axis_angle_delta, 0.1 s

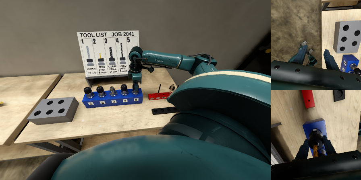R 413 -326 938, 0 0 -100, -84 55 0, 40. L 493 266 1052, 0 0 -100, 64 -77 0, 50. Base. Head -40 46. Camera 91 -52 1338, 53 -45 -72, -64 -76 0

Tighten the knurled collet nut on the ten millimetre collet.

right gripper: 5.5
left position: 0.0 0.0 0.0; rotation: -0.21 -0.97 0.08 0.1
base: 0.0 0.0 0.0
head: 0.1 0.0
